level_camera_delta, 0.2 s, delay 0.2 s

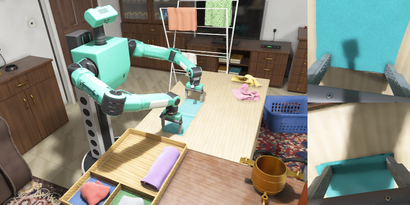R 47 871 1158, -4 100 2, -89 -4 46, 96. L 228 871 1503, -4 100 2, -88 -4 47, 96. Base. Camera 1668, -3 51 86, 100 7 0

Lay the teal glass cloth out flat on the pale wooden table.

R492502504500501502499 L492501504501500501499 B500500500
